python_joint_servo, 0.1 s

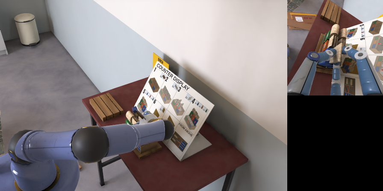R joints 80 57 62 104 8 51 -16, 510 -86 974, 31 76 -58, 94 -35 4, 10, tips 0 -5 145, 14 11 148, -13 12 148. Torso joints 536. Base. Camera -109 -731 1812, 55 57 -61, 72 -69 1
arm.servo_j([1.394, 0.988, 1.089, 1.812, 0.147, 0.885, -0.272])
arm.gripper.move(0.010)
arm.move_thumb(0.000, -0.005, 0.145)
arm.move_index(0.014, 0.011, 0.148)
arm.move_middle(-0.013, 0.012, 0.148)
torso.move(0.536)
base.move(0.000, 0.000, 0.000)

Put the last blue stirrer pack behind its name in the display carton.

arm.servo_j([1.389, 1.005, 1.076, 1.813, 0.140, 0.874, -0.284])
arm.gripper.move(0.000)
arm.move_thumb(0.000, 0.015, 0.133)
arm.move_index(0.005, -0.008, 0.139)
arm.move_middle(-0.004, -0.007, 0.139)
